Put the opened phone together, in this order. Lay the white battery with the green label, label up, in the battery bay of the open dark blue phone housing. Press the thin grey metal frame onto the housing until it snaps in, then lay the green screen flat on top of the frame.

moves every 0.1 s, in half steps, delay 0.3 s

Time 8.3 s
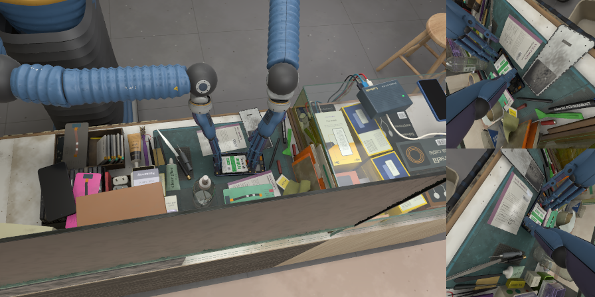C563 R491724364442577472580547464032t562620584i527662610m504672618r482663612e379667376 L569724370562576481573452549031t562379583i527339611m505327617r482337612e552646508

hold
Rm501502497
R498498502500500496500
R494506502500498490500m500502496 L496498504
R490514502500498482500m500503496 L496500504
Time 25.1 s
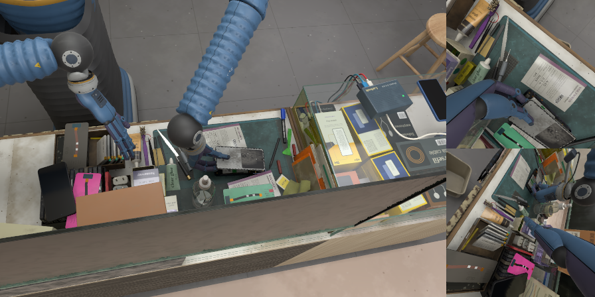C563 R427699358453584472586537465032t562620584i527662610m504672617r482663612e311647351 L521725355581558507558418505000t515469644i527456641m505453642r490449637e533620449

L496514502
L498510500i498517491m501510495
L498512500
L498512502i500516492m500509495
L500516506t505465494m499506496
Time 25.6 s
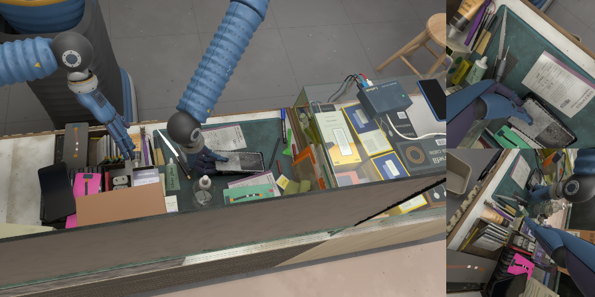C563 R426699358453584472586537465032t562620584i527662610m504672617r482663612e311647351 L520730355582557502557419513000t514467644i519453642m505453642r490450636e535622451

hold
L502514504t502464494i497515491m500505496r500501500
hold
L502512504
L502510506502500502500t501472496i497510494m499503497
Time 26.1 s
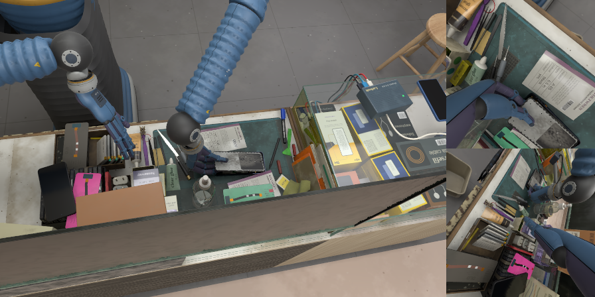C563 R426699358453584472586537465032t562620584i527662610m504672617r482663612e311647351 L520731354582558501557419514000t516470644i522455642m506457641r490452635e535622451

L504506506504500512500t500490500i499503499m500501499
L506500506506502522500t500499500i500499500m500499500r500499500
L506496504508502528500t501500500m500498500
L504492504508502530500t500499500i500499499r500498500e518530520
L502486504506502530500t500499500i499499499m500498499r500498500e516532516
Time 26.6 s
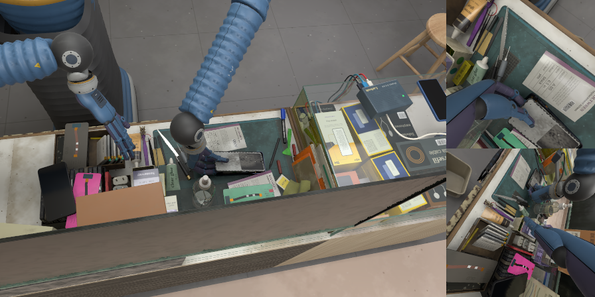C563 R426699358453584472586537465032t562620584i527662610m504672617r482663612e311647351 L520732354578563502562423513001t515473644i523456642m506457642r490452636e536623452

L502486502506502530500t500501501i499498500m500497499r500497500e514530514
L500490502502500530500t500506501i499492500m500491499r500492500
L498494502498500530500t500510500i500485500m500484499r500490500
L498496502498500526500t500514499i499481499m500481499r500485501
L498496502498500524500t500513498i499483499m500485500r500487501
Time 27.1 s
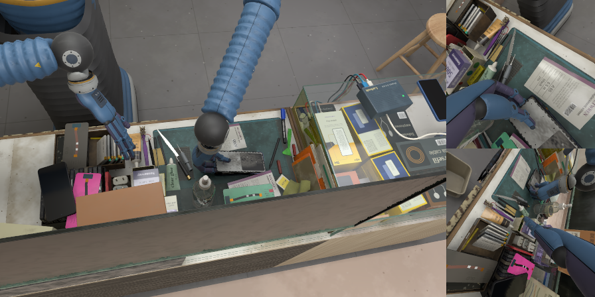C563 R426699358453584472586537465032t562620584i527662610m504672617r482663612e311647351 L520731355558581505581442508010t515476645i523451642m506452642r490448636e541630459

L498496500498500524500t500510499i500490500m500489501r500489501
L496498500498500524500t500504500i501493501m500492502
L496498502498500524500t500501500m500493502e504516502
L496498502496500524500t500498500i501496502e502506502
L496498502496500526500m500494501
